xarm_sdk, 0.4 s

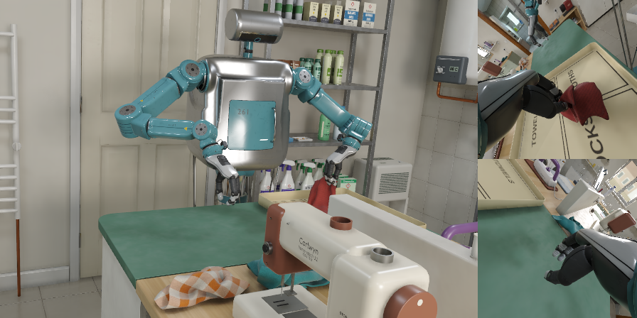R 463 -249 958, 0 0 -100, 96 29 0, 36, tips 15 22 124, 21 72 126, 4 72 126. L 402 200 973, 1 0 -100, -27 96 0, 0, tips 20 -40 124, 24 -56 125, 7 -47 124. Base. Camera 1827 -894 1417, -87 44 -21, 43 90 7
right.set_servo_cartesian([463.4, -248.8, 957.6, 179.9, -0.1, 106.7])
right.set_gripper_position(314)
right.move_thumb(14.9, 21.5, 124.4)
right.move_index(21.4, 71.7, 125.5)
right.move_middle(3.9, 72.3, 125.5)
left.set_servo_cartesian([402.5, 199.7, 973.0, -179.8, 0.3, -164.2])
left.set_gripper_position(0)
left.move_thumb(20.2, -40.4, 123.5)
left.move_index(24.0, -56.1, 125.0)
left.move_middle(6.9, -46.9, 124.1)
base.move(0.0, 0.0, 0.0)

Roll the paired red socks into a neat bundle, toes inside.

right.set_servo_cartesian([463.4, -248.9, 957.5, 180.0, -0.1, 106.7])
right.set_gripper_position(313)
right.move_thumb(14.9, 21.1, 124.6)
right.move_index(21.3, 72.3, 125.5)
right.move_middle(3.8, 72.2, 125.0)
left.set_servo_cartesian([396.0, 227.1, 952.0, -179.8, 0.2, -162.1])
left.move_thumb(19.2, -68.7, 109.0)
left.move_index(19.4, -36.5, 115.9)
left.move_middle(4.6, -38.4, 119.0)
base.move(0.0, -0.1, 0.0)
